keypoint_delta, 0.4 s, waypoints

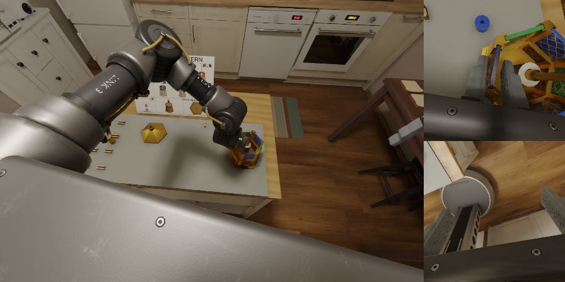R 455 316 177, 0 100 0, 97 0 -26, 110. L 104 616 383, 27 84 47, 87 0 -50, 18. Base. Head 15 59. Camera 749, 0 86 51, 100 0 0

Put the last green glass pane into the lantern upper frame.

R500500500 L500495500496499503504499499 B500500500 E499500
